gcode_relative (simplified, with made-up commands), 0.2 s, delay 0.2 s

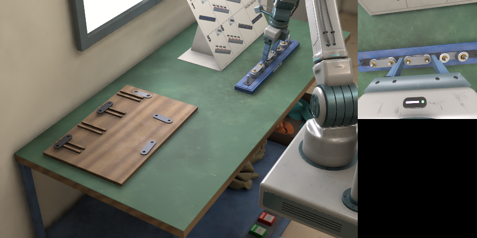R 448 -456 59, 18 0 -98, -1 -100 0, 74. Base. Camera -254 1257 1058, 44 -69 -58, -85 -53 -2

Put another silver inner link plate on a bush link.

G91 G1 X0.2 Y-0.2 Z-1.5 A0.0 B0.0 C0.0 S63.8
